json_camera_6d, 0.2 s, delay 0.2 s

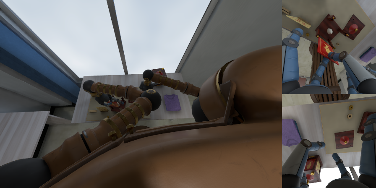R 52 -12 936, 0 44 90, -67 -67 32, 42, tips 0 -31 179, 142 0 161, 0 31 179, -146 0 158. L -276 74 862, 21 44 88, 16 -90 41, 0, tips 0 8 178, 116 0 177, 0 -8 179, -116 0 177. Camera 1847, 0 -44 -90
{"right": {"position": [0.052, -0.012, 0.936], "rotation": [-0.740, 0.604, -0.295, -0.673, -0.666, 0.323], "gripper": 0.042, "thumb": [0.000, -0.031, 0.179], "index": [0.142, 0.000, 0.161], "middle": [0.000, 0.031, 0.179], "ring": [-0.146, 0.000, 0.158]}, "left": {"position": [-0.276, 0.074, 0.862], "rotation": [-0.966, -0.054, 0.254, 0.159, -0.898, 0.411], "gripper": 0.000, "thumb": [0.000, 0.008, 0.178], "index": [0.116, 0.000, 0.177], "middle": [0.000, -0.008, 0.179], "ring": [-0.116, 0.000, 0.177]}}

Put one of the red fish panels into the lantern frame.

{"right": {"position": [0.052, -0.012, 0.936], "rotation": [-0.740, 0.604, -0.295, -0.673, -0.666, 0.323], "gripper": 0.042, "thumb": [0.000, -0.030, 0.178], "index": [0.145, 0.000, 0.158], "middle": [0.000, 0.030, 0.178], "ring": [-0.146, 0.000, 0.158]}, "left": {"position": [-0.275, 0.076, 0.868], "rotation": [-0.966, -0.055, 0.254, 0.159, -0.898, 0.411], "gripper": 0.000, "thumb": [0.000, -0.006, 0.168], "index": [0.116, 0.000, 0.177], "middle": [0.000, 0.012, 0.165], "ring": [-0.116, 0.000, 0.177]}}
